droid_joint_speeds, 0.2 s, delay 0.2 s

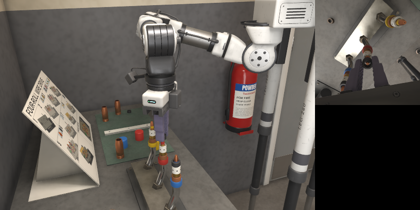R joints 12 105 -85 111 -74 89 118, 558 322 192, 0 0 -100, -31 -95 0, 18. Torso joints 659. Base. Camera 534 868 494, 5 -92 -38, -100 -5 -3

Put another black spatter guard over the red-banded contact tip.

[0.00, -0.03, -0.05, 0.01, -0.04, -0.03, 0.00, 0.90, 0.000, 0.000, 0.000, 0.00]
